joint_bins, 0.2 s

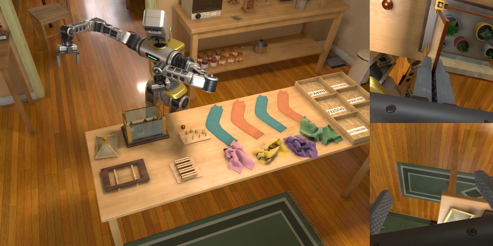R joints 137 76 -119 94 -78 89 -58, 446 -429 316, 28 9 -96, -93 27 -24, 110. L joints 116 64 -94 136 112 -95 130, 286 213 265, 0 0 -100, 84 -54 0, 3. Torso joints 482. Base. Camera 1357 1179 1449, -58 -42 -69, -61 79 3

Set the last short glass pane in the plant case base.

128 128 128 128 128 128 128 255 126 128 127 129 125 130 128 0 128 128 128 128
